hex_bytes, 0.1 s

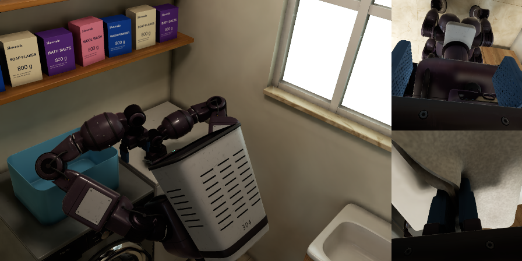R -96 1283 1597, 11 99 11, 69 -16 71, 9. L -168 980 1278, 0 100 0, 68 0 73, 94. Camera 1315, 4 56 83, 100 -7 0

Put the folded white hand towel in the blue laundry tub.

80181972F8477FC800F16800800800800800800000
